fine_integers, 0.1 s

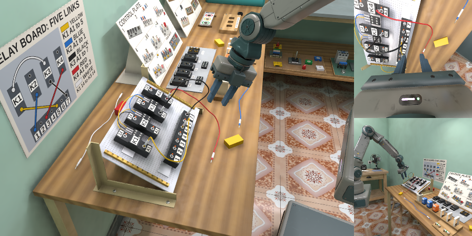R 531 148 186, 31 21 -93, -76 -53 -37, 36. Base. Camera 298 831 708, 36 -68 -64, -88 -47 -1
53095,14786,18582,-24743,12961,-2583,3583,0,0,0

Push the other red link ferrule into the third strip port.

52643,15142,16255,-22862,15033,446,3583,-1,1,3
